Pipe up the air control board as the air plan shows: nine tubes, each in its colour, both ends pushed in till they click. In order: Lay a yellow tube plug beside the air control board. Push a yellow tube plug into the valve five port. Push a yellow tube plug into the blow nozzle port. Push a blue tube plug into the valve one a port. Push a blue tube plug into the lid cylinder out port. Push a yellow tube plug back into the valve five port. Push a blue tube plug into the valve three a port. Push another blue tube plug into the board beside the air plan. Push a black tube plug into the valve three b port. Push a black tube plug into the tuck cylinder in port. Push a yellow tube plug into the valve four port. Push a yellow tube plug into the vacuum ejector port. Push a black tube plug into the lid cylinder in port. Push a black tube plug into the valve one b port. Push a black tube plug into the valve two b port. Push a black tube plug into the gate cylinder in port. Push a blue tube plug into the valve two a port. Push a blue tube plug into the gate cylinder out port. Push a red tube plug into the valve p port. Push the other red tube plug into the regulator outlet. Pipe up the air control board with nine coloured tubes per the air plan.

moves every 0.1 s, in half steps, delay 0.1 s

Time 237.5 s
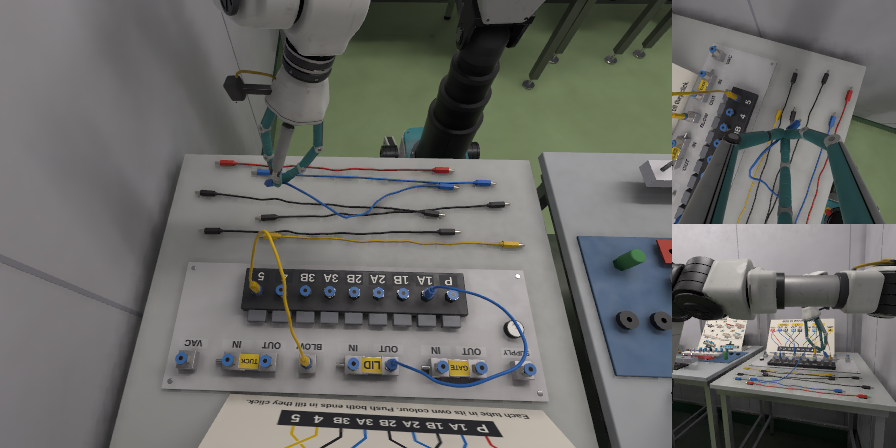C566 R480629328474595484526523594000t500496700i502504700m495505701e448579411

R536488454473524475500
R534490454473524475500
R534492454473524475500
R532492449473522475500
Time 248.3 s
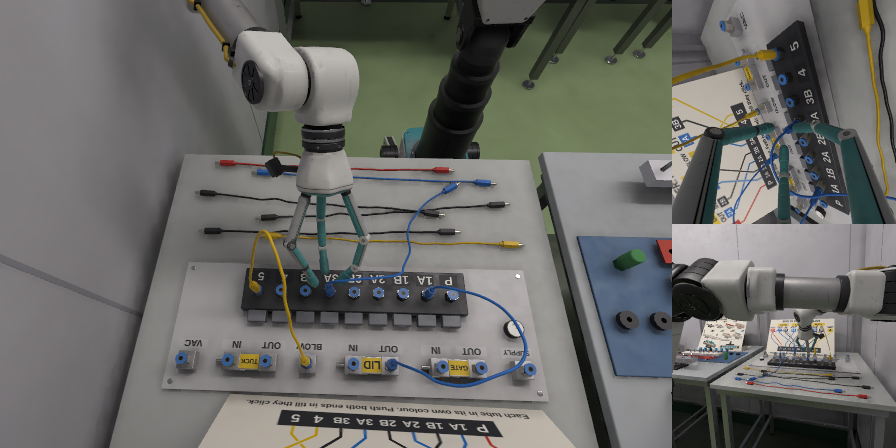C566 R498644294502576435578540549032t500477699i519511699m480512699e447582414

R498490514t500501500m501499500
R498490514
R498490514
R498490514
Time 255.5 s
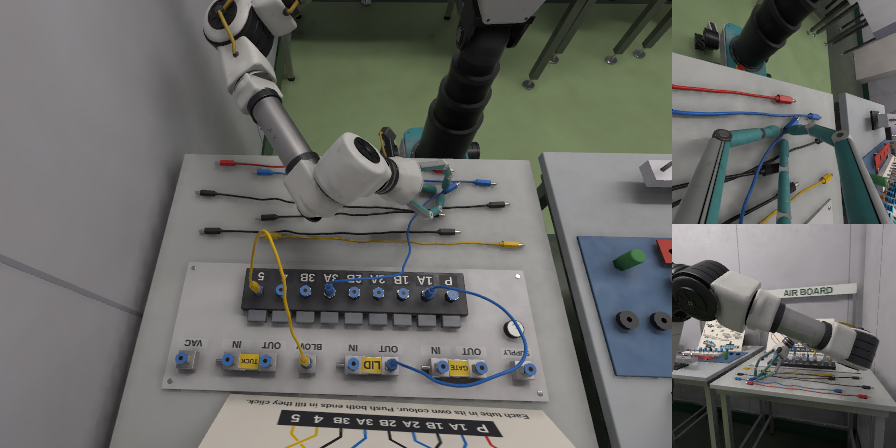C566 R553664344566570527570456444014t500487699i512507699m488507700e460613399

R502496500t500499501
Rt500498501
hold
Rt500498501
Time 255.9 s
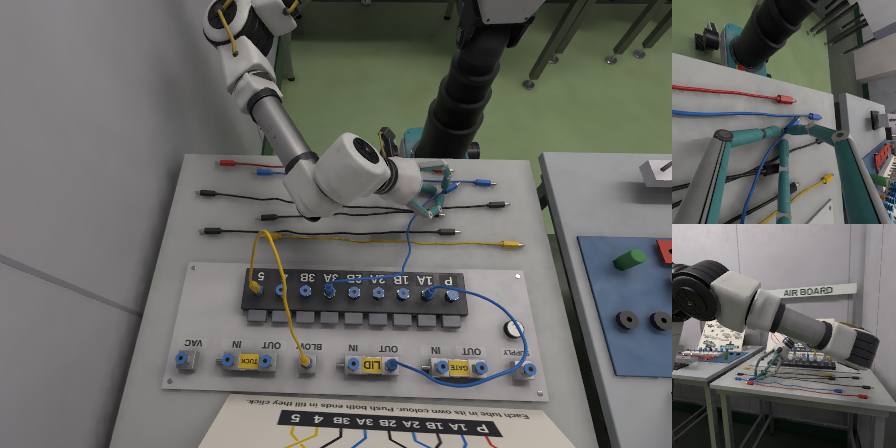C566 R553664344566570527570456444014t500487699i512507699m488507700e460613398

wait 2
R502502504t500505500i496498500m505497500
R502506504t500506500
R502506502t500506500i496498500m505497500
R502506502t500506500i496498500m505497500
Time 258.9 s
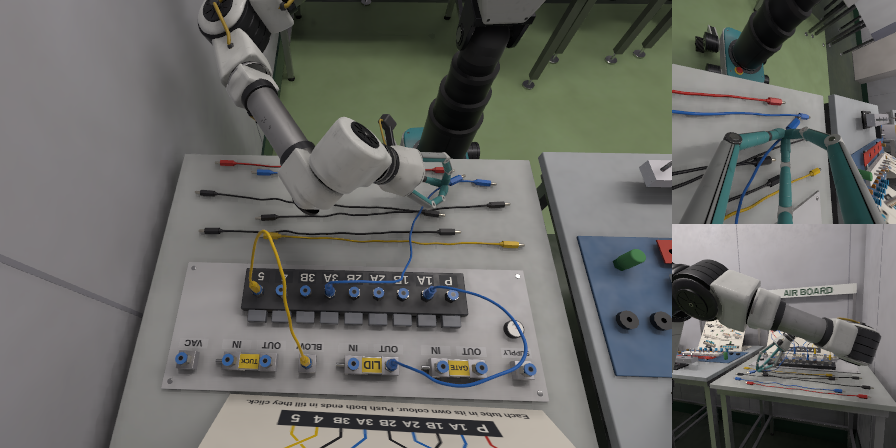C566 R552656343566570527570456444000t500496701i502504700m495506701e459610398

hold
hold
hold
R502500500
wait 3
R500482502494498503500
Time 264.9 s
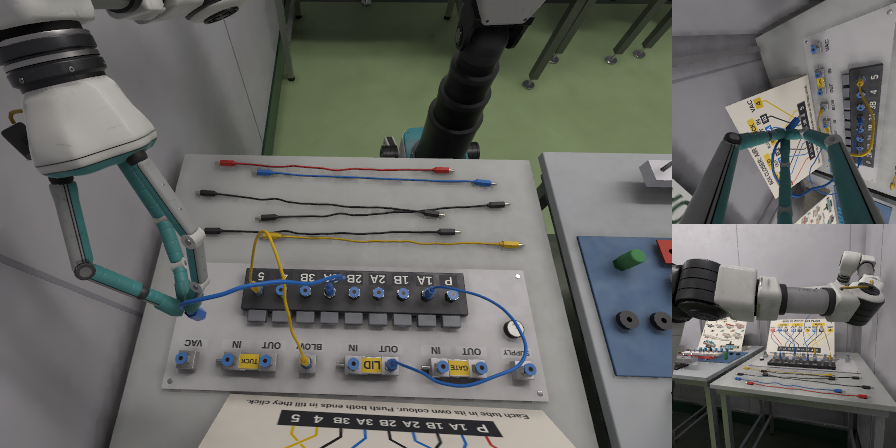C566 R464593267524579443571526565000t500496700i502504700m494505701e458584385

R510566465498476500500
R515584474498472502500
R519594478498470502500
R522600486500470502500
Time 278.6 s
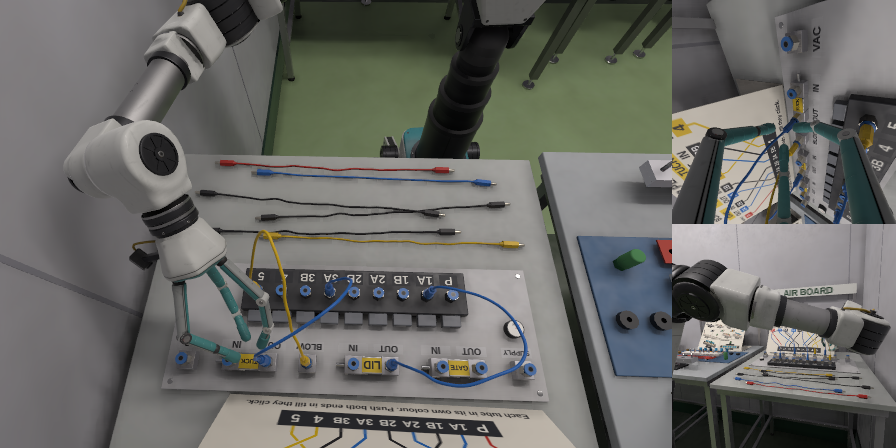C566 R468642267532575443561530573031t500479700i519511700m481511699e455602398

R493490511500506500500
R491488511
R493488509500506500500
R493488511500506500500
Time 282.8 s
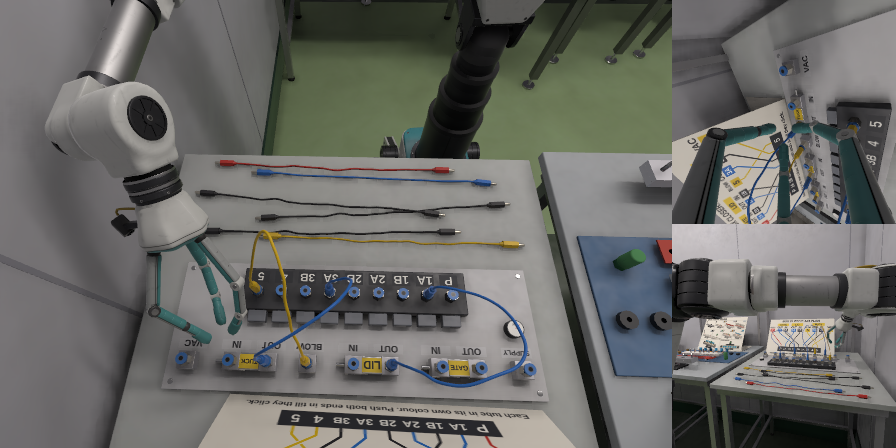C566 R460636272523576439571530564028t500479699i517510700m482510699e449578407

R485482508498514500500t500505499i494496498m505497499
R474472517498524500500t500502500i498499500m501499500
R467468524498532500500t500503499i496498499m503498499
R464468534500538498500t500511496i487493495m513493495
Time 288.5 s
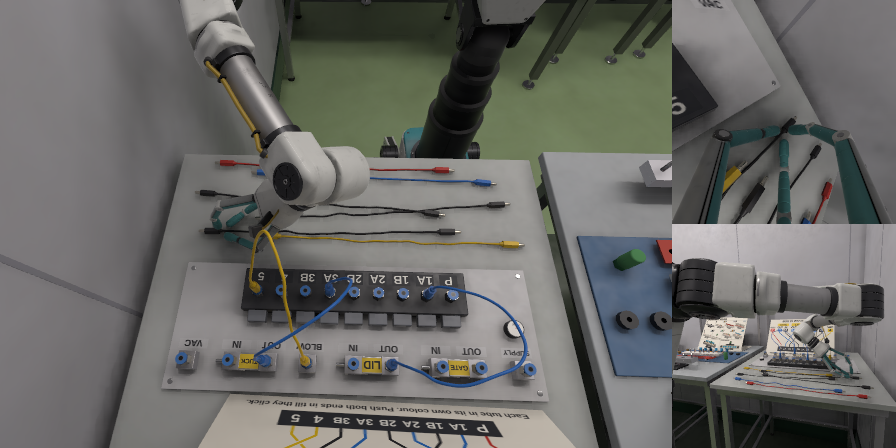C566 R449663323426567505473463589015t500486699i512507699m488507699e455585391

R502504500
R502502500
hold
R502502502
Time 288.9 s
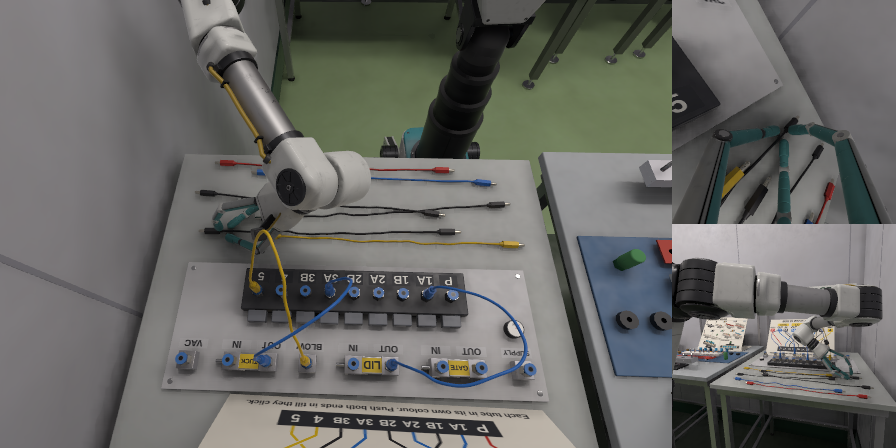C566 R449664322425566506473462588015t500486699i512507699m488507699e455586390

hold
R502502502
R502496502
hold
Rt500498501
hold
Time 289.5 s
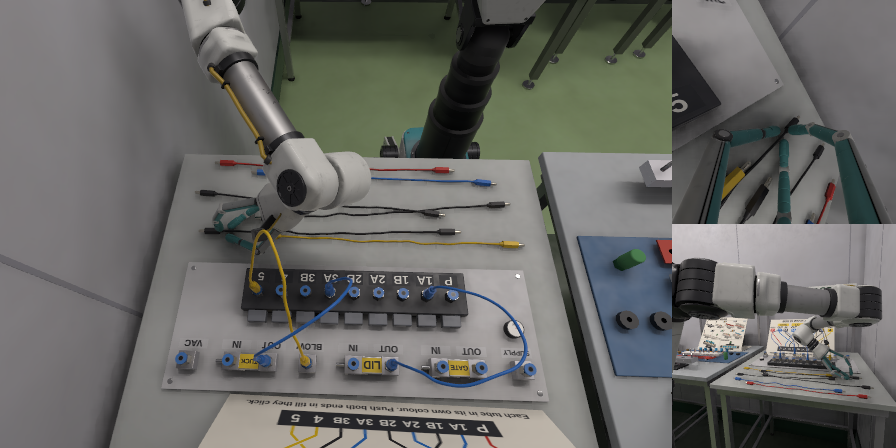C566 R449664322425566506473462588015t500486699i512507699m488507699e455586390

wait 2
R500500502t500501500i499499500m501499500
R500504502t500505500i496498500m504497500
Rt500505500i496498500
R502504502t500505500i496498500m504498500
R502504502t500504500i496498500m504498500
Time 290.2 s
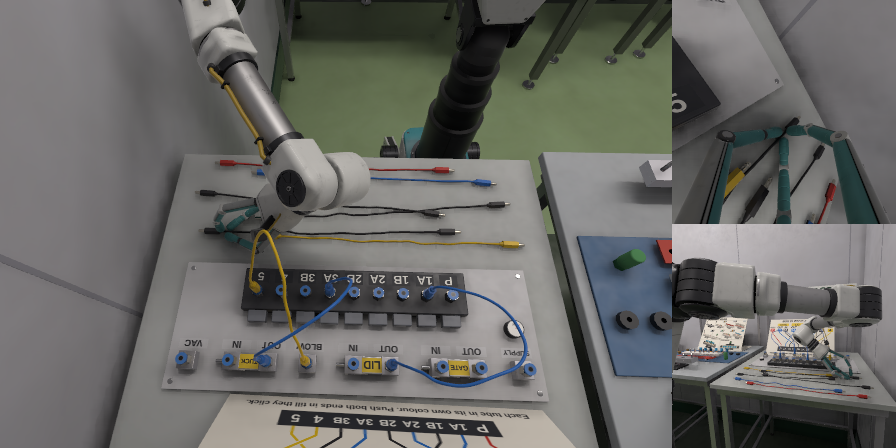C566 R449665322425566506473462588006t500491699i509505699m492505699e455586390

Rt500505500i496498500m504497500
Rt500505500i496498500m504497500
Rt500505500i496497500m505496500
Rt500506499i495497499m501498499
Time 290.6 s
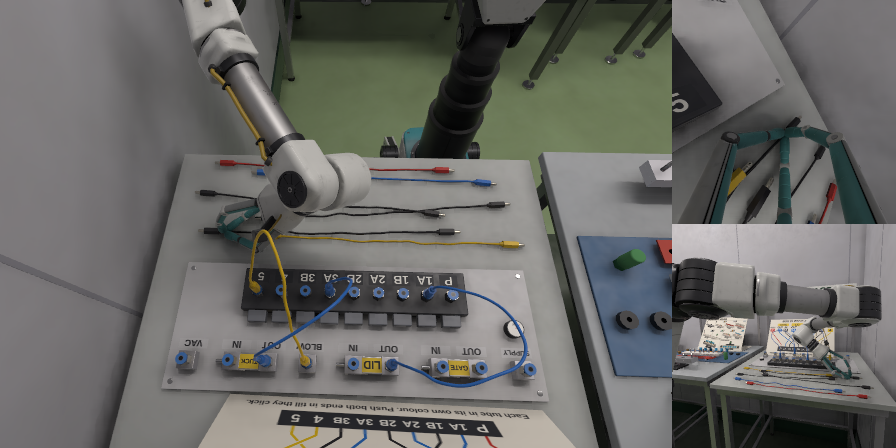C566 R449665322425566505473462588000t500495700i506504700m494505701e456586390

Rt500506499i494496499
Rt500506499
Rt500503499i497497499m502496499
Rt500510496i488491494m511490495
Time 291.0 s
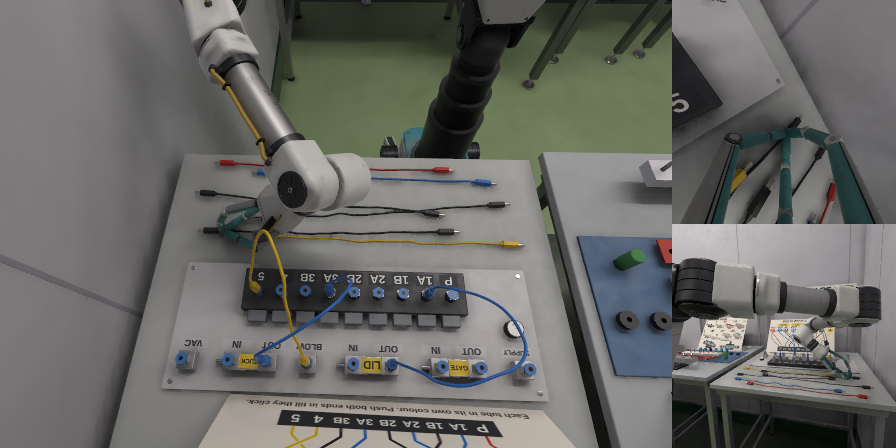C566 R449665322425566505473462588000t500497701i505505701m493507700e456586390

Rt500517492i479486489m520485490
R502496504t500522490i474483485m526482486
R504486504
R504476504
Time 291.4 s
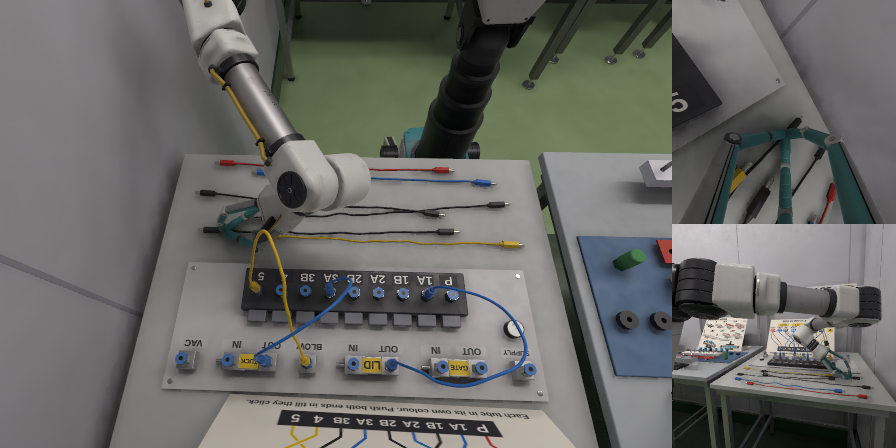C566 R449665322425566506473462588000t500497700i503505700m496506699e455586390

R504470502t500516494i482486491m517487492
R504468502t500511496i488490494m511491495
R506468501
R506466501
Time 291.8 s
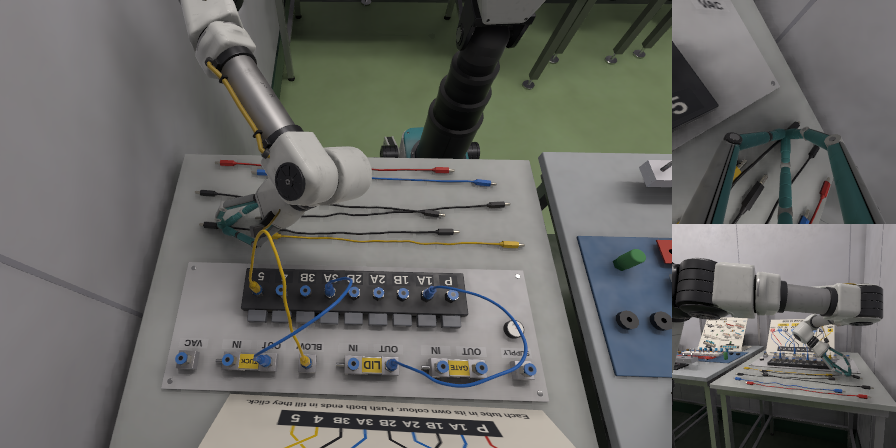C566 R449661323425566506473462588000t500497700i503505700m495506700e455585391

R506466503
R504472502
hold
hold
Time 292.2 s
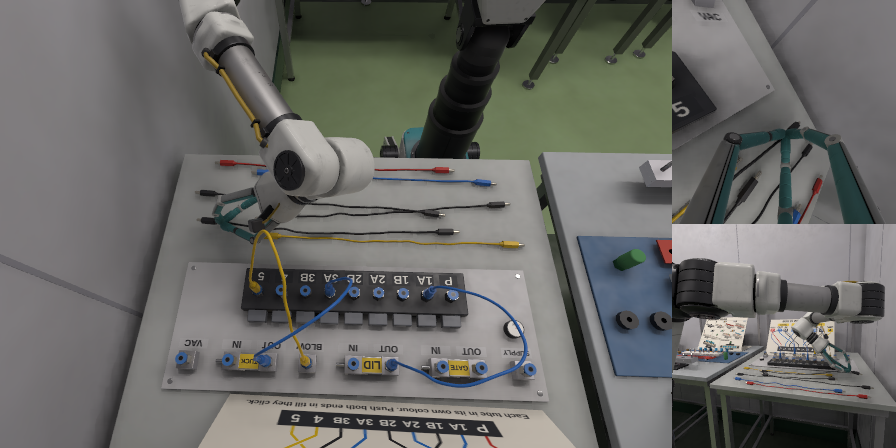C566 R450656323425566505473462588000t500497700i503505700m495506700e454584392

hold
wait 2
R506486503496502496500
R511474505491506493500
R515456508485512486500
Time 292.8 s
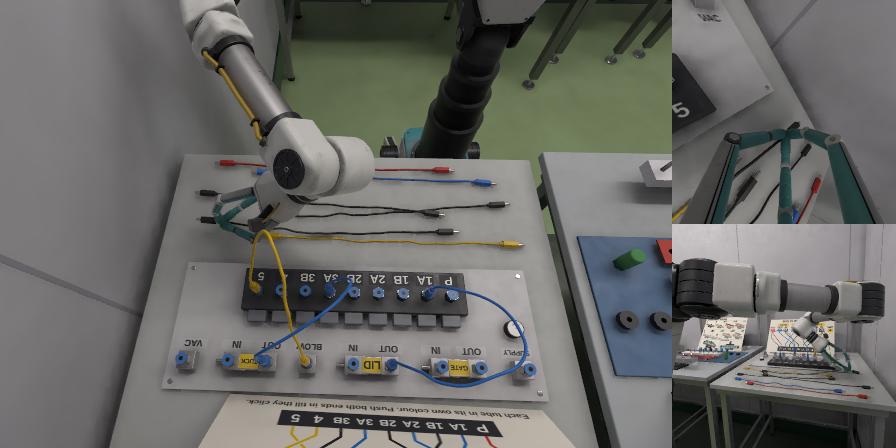C566 R450655323426567505473463589000t500497700i503505700m495506700e454583392

R519444510482516484500
R523438509478520479500
R527436509476522477500
R527440507476522477500
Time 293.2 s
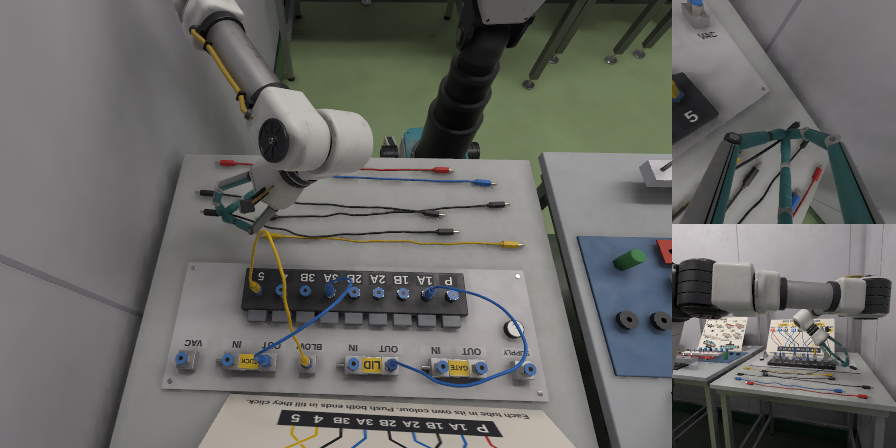C566 R453647324433574504478475594000t500497700i503505700m495506700e452580397

R525444507477522475500
R524454505476522477500
R524460505475522475500
R526466503474522477500
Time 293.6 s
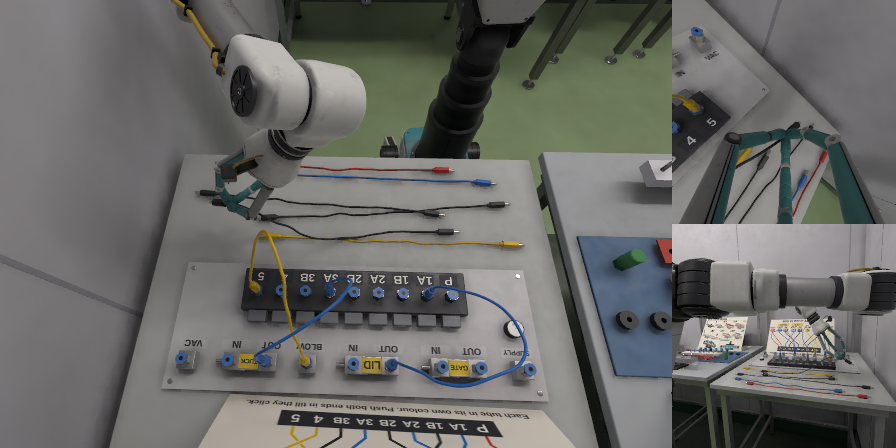C566 R458639324445583501488491599000t500497700i503505700m495506700e450578402

R526468501475522475500
R530470499475522475500
R530472497475522475500
R532474498474522477500
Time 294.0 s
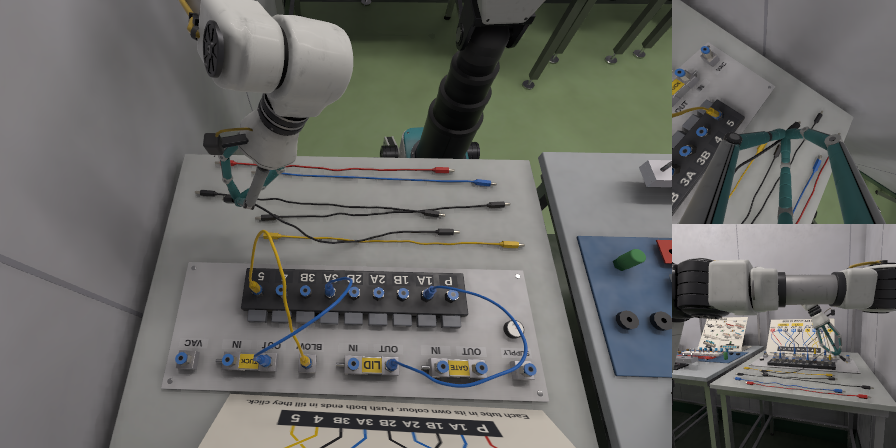C566 R463635324457590495501507600000t500497700i503505700m495506700e449576407

R531474495476524477500
R531476494477522475500
R531478490475522475500
R531482490475522475500
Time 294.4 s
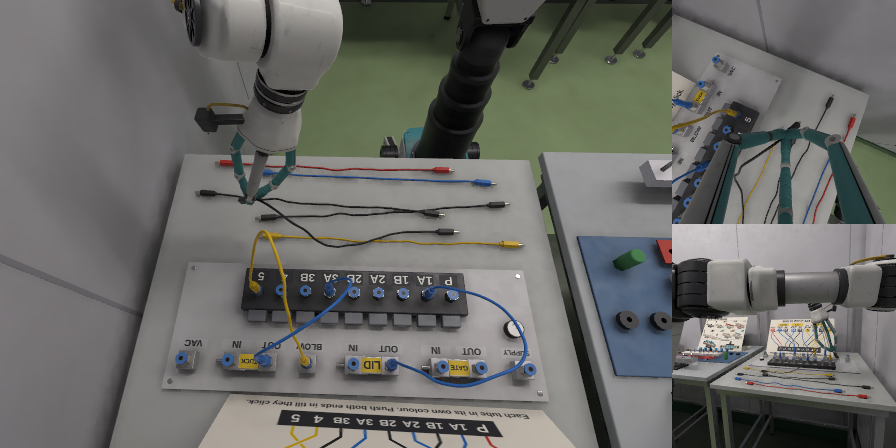C566 R469631322468594487516519597000t500497700i503505700m495506700e448575411

R532484488475522475500
R532486486475522475500
R530488483475522475500
R530490483474522477500
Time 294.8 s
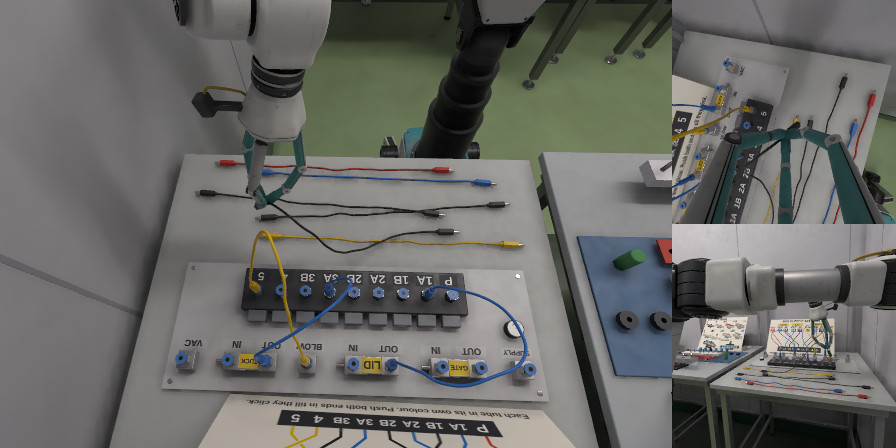C566 R474629319478595478530528591000t500497700i503505700m495506700e447574414

R530492481474522477500
R529496475475522475500
R530496465475522475500
R531498441475522475500
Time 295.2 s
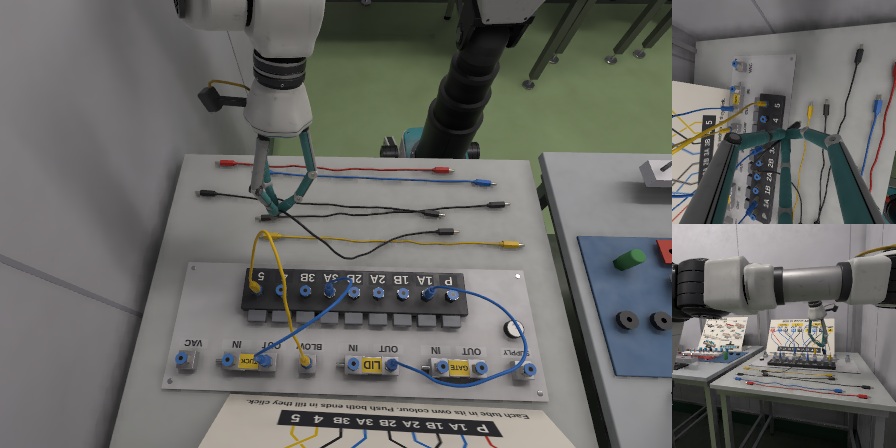C566 R479628315488593466545536582000t500497700i503505700m495506700e447574418

R533500419475522475500
R533504403474522477500
R531508405474522477500
R524512428478518479500
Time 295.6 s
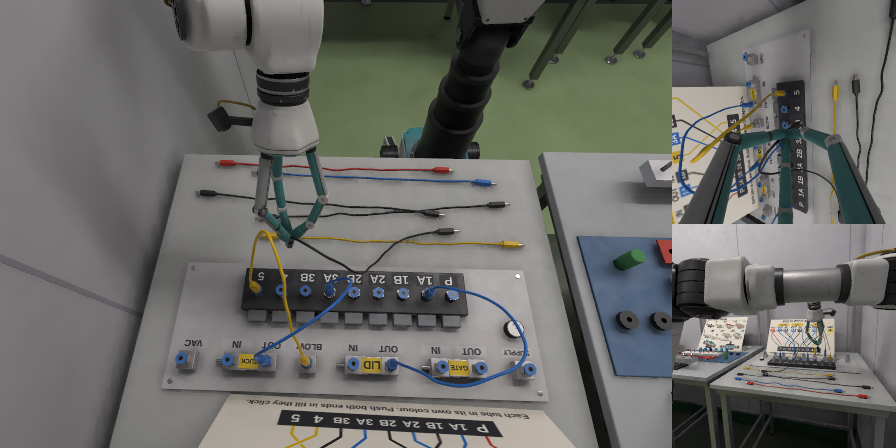C566 R484629303496589454561539570000t500497700i503505700m495506700e447575414

R517518458482514484500t500513495i485489493m513489494
R508524483t500511496i488490494m511490495
R504530496
R502524500
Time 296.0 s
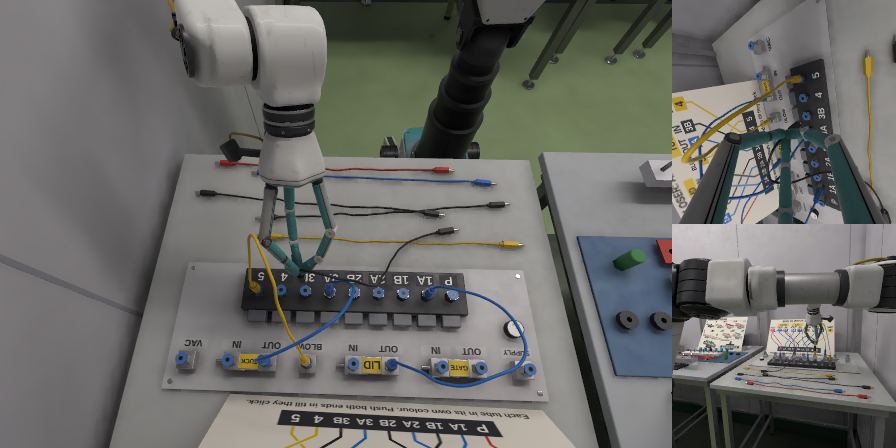C566 R487632292500584445571539559000t500497700i503505700m495506700e448577411

hold
hold
hold
hold
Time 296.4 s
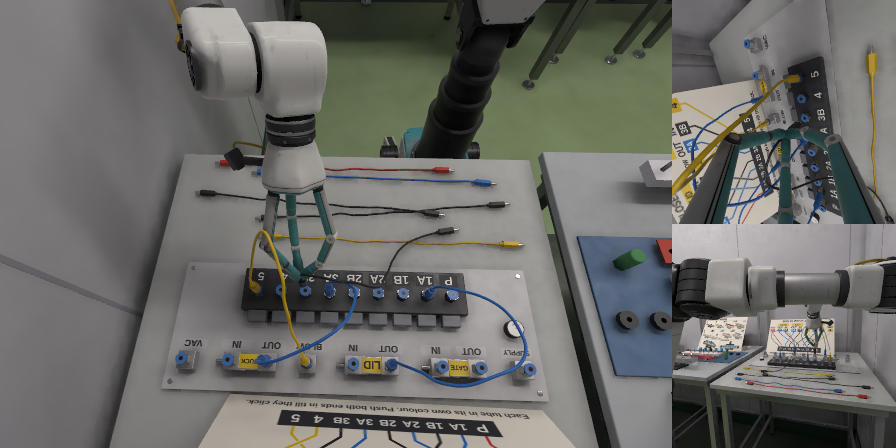C566 R487635292500583445571539559000t500497700i503505700m495506700e448577411

hold
hold
R502500502
R502506502498500498500
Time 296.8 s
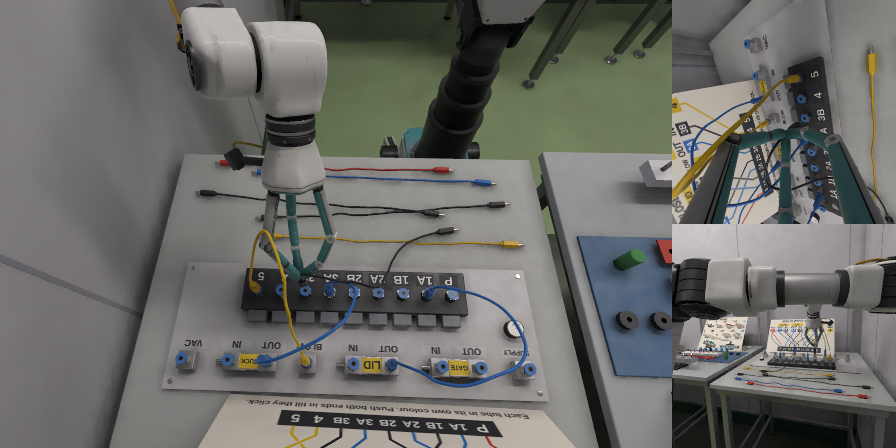C566 R487635292500583445571539559000t500497700i503505700m495506700e448577411

R500510502498500496500
R500512502499500494500
R500512502499500494500
R500512500
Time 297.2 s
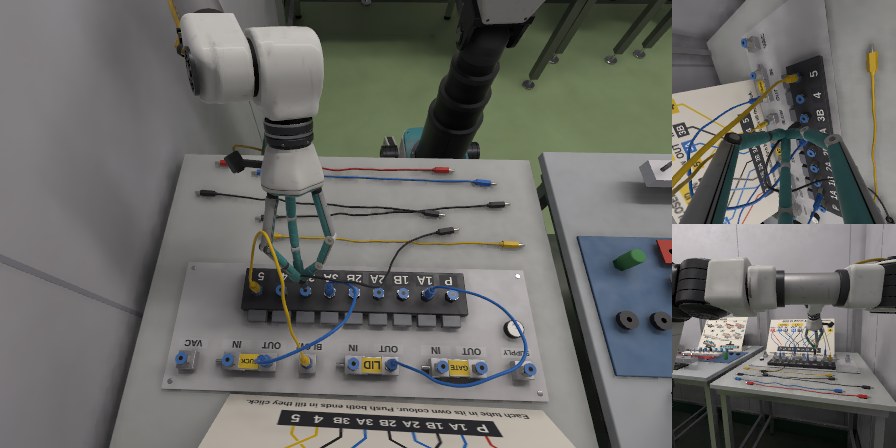C566 R487637292502583444572538559000t500497700i503505700m495506700e448577413

R500514502498500496500
R502510502498500496500
R502506502
hold
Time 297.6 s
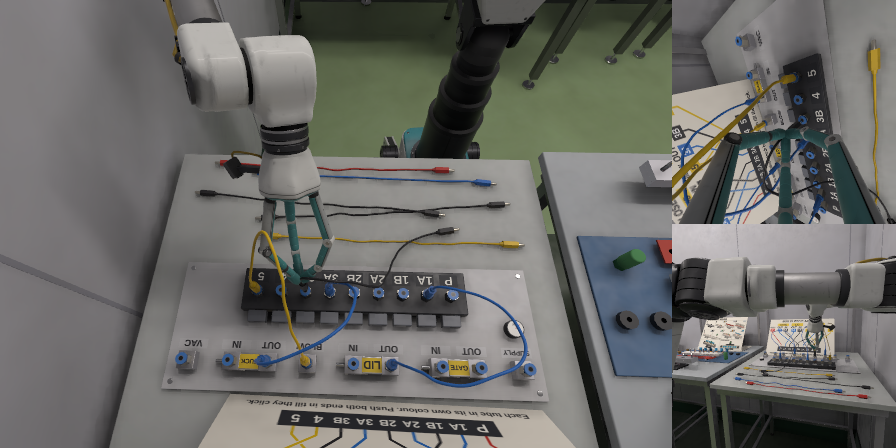C566 R487639292504583444573536558000t500497700i503505700m495506700e447577413

hold
hold
hold
hold
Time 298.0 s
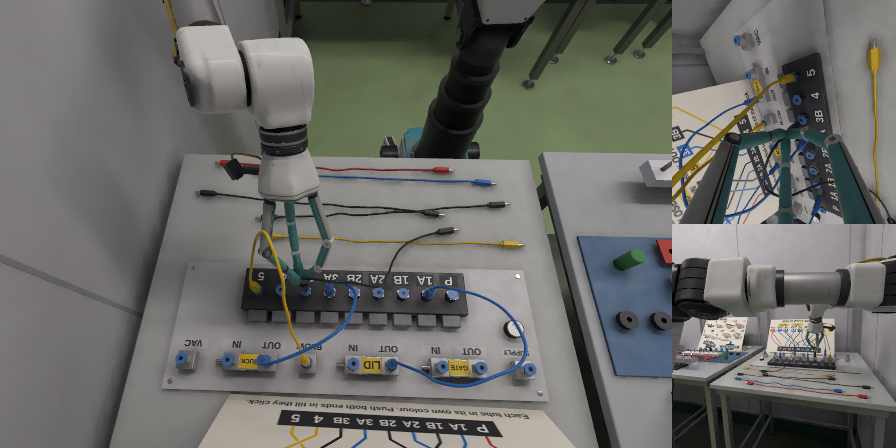C566 R487640292504583444573536558000t500497700i503505700m495506700e447577414

R504498502
R502500502
R502502502
R502504502
R502504502
R504504502
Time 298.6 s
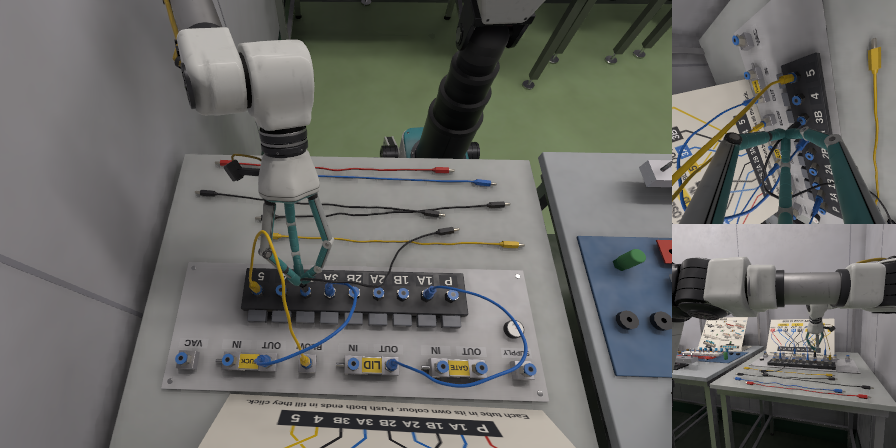C566 R487641292504583444573536558000t500497700i503505700m495506700e447577414

R504504502
hold
R504502502
R502504502
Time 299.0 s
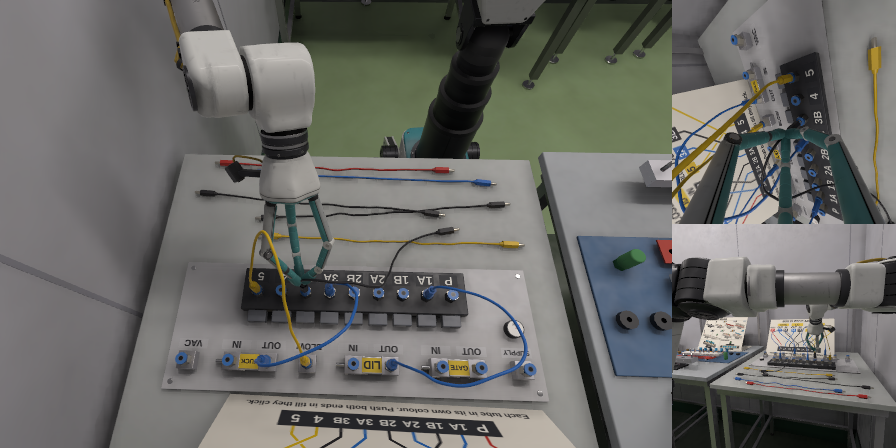C566 R487641292504582444573536558000t500497700i503504700m495506700e447577414

R502504502
R502506502t500514495i485489493m513489494
R502506500t500516494i483488491m516488492
R502508500t500517493i481486490m518487491
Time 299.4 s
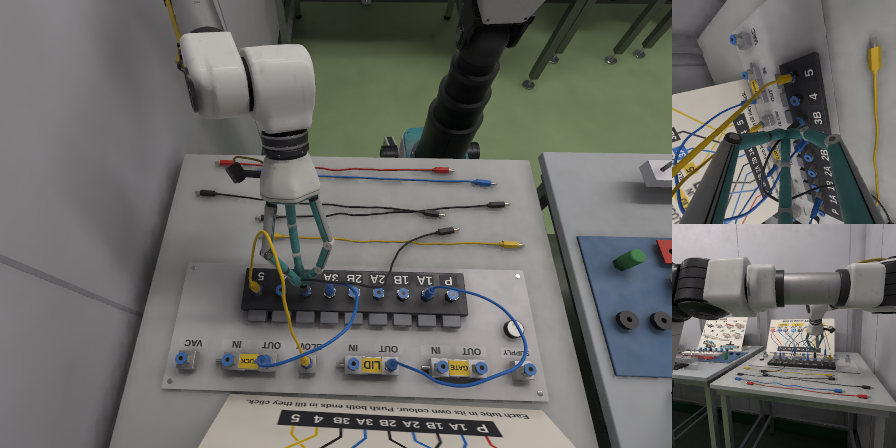C566 R487642292504582444573536558000t500497700i503504700m495506700e447577414

R502496502t500519491i478485488m520485489
R502492502
Rt500519492
hold
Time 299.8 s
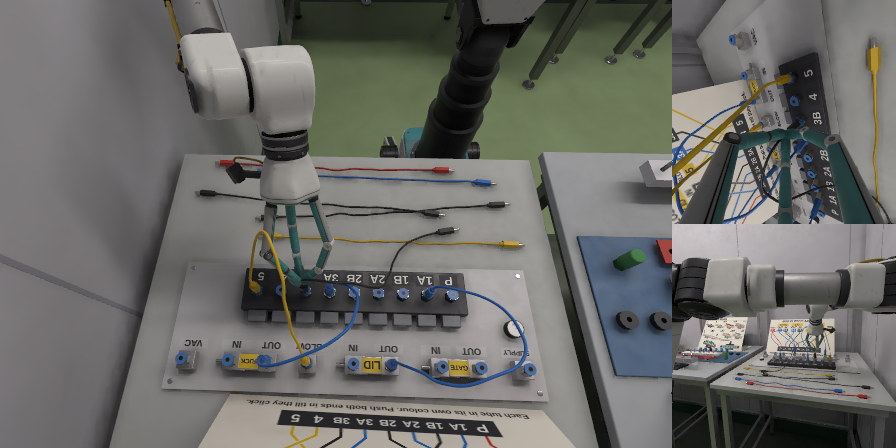C566 R487642292504583444573536558000t500497700i503504700m496505699e447578414

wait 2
Rt500514494i485489492m514489493
R504498502t500515494i484488492m515488493
R504500502
Rt500518492i480486489m519486490
R502502504t500516494i484488492m516488493
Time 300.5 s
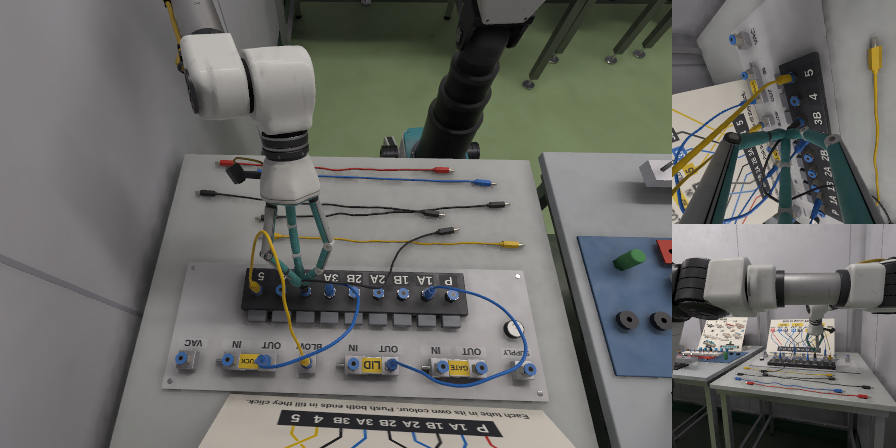C566 R487642292504583444573536558000t500497700i503504700m496505700e447578413

hold
R502504502
R502506502t500517493i482487490m517487491
R502508502t500520491i479485488m521485489
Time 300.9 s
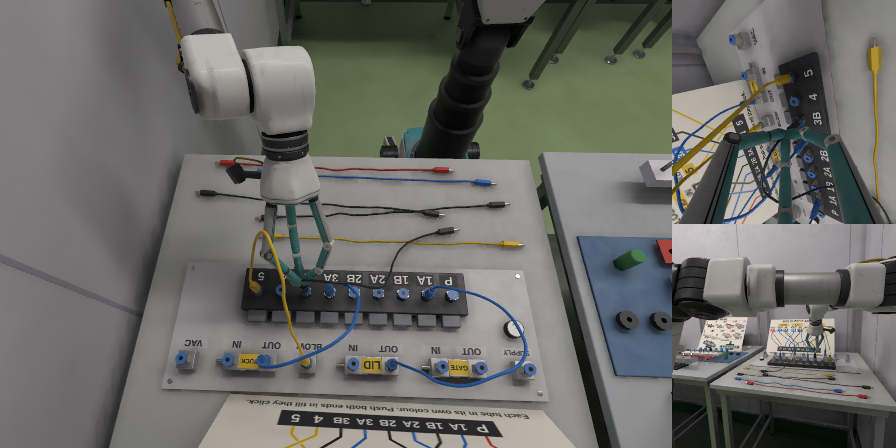C566 R487643292504582443573536558000t500496700i503504700m495505700e447578414

R502508502t500522490i475483486m524483487
R502510502t500525489i472482484m527482485
R502510502t500528487i469480481m530480482
R502512502t500530485i467478479m533478480
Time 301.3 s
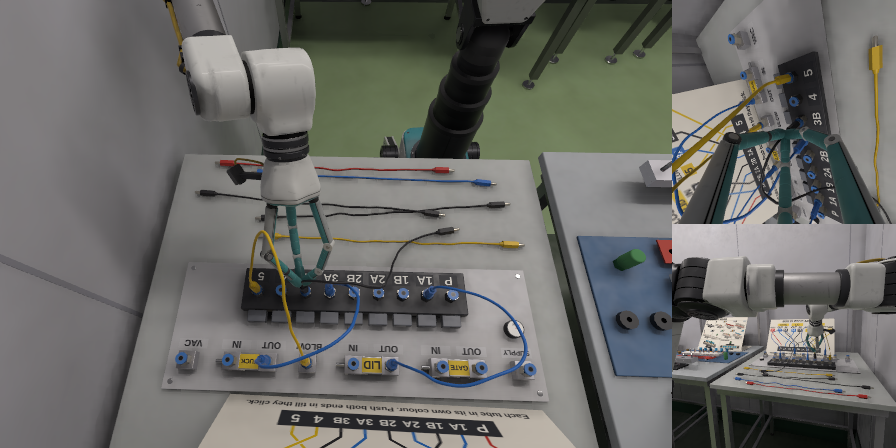C566 R487643292505582443573536558000t500496700i502504700m496505699e447578414

hold
R500512502
R500512502
R500514504t500530486
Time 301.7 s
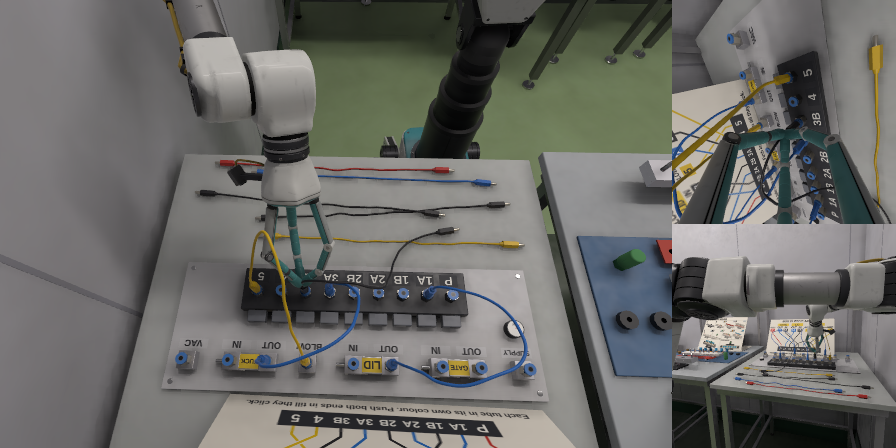C566 R487644292505582443573536558000t500497699i502503699m496504699e447578414

R502514504
R502516504
R502518502
hold
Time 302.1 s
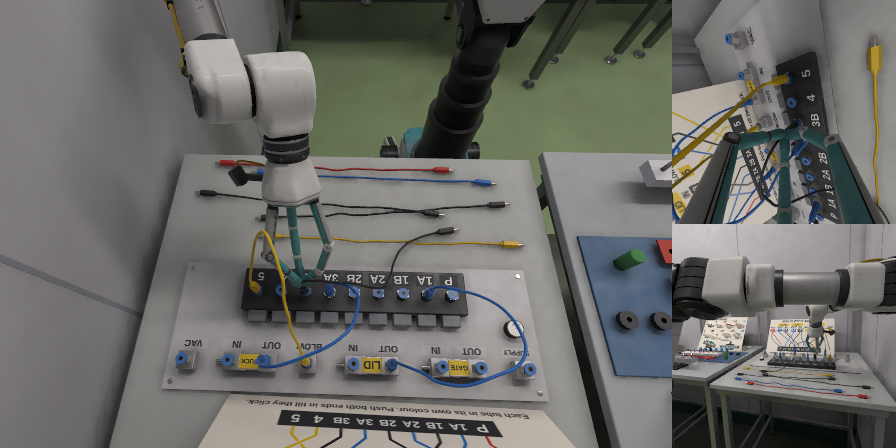C566 R487645292505582443573536558000t500497700i502503699m496504699e447578414

R502514502
R502516504
hold
R502498500500500500500
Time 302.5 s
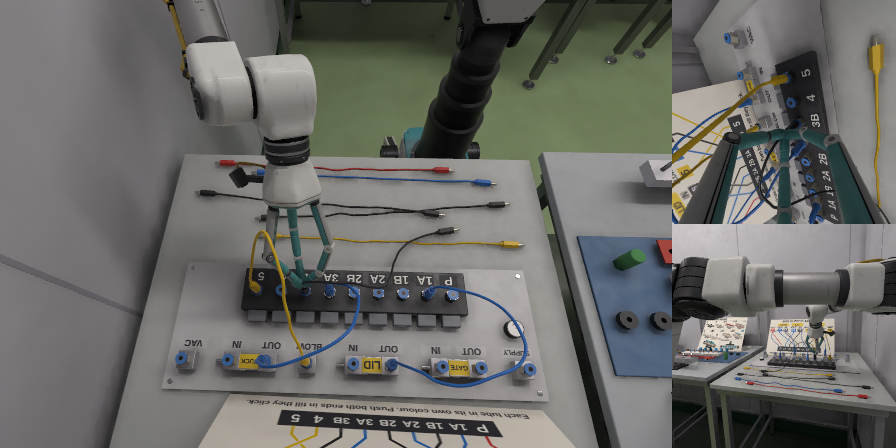C566 R487645292505582443573537558000t500496700i501503699m495504699e447578414

R500498502502500500500
hold
hold
hold
